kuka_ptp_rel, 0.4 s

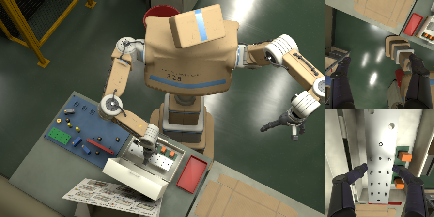R joints 93 13 -115 88 -67 4 9, 392 -159 108, -2 -2 -100, -92 40 1, 49, tips 0 -33 146, 0 33 146. L joints 155 3 142 69 84 77 -42, 378 375 517, 0 0 -100, 0 -100 0, 126, tips 0 75 146, 0 -74 147. Torso joints 649. Base. Camera 882 -37 1718, -43 -5 -90, -8 100 -1

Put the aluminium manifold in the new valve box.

R: PTP_REL {A1 -1.35, A2 -0.44, A3 -0.57, A4 -1.35, A5 0.86, A6 -0.74, A7 -0.75}
R: GRIP(33.9)
